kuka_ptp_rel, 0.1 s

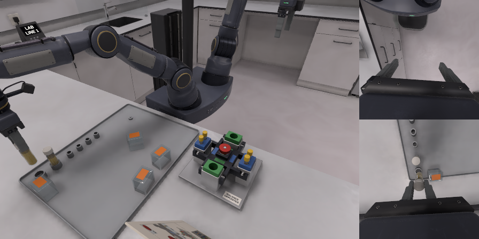R joints 110 36 22 34 -12 92 -11, -41 -782 1060, 0 0 -100, 100 8 0, 26. L joints -45 7 -13 85 -15 98 31, 355 124 1226, 0 0 -100, 0 100 0, 110. Torso joints 529. Base. Camera 584 -817 1471, -50 60 -62, 78 63 -2

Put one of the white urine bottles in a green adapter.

R: PTP_REL {A1 -0.01, A2 -0.56, A3 0.01, A4 0.21, A5 0.11, A6 0.33, A7 0.12}
R: GRIP(21.0)
